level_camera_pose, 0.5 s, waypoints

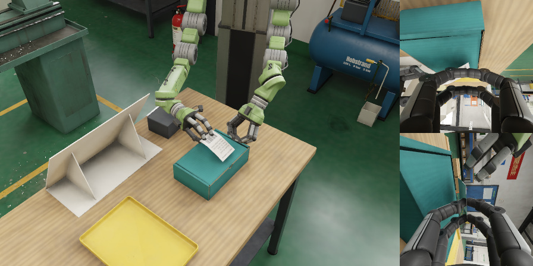R 28 883 951, 66 14 -74, 9 -99 -11, 0, tips 18 -4 145, 18 6 145, -18 6 146, -18 -4 146. L 133 883 926, -50 72 -48, 69 0 -72, 0, tips 18 6 130, 18 -4 130, -18 -5 131, -18 5 130. Base. Camera 1018, 0 67 74, 100 0 0
R507721488566514426509401489000t500500500i500500500m500500500r500500500 L533721481450572452569500428000t500500500i500500500m500500500r500500500 B500500500

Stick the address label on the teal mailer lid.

R506726487561536429523407473000t500522487i500468479m500468479r500533477 Lt500487490i500521484m500523482r500477482 B500499500
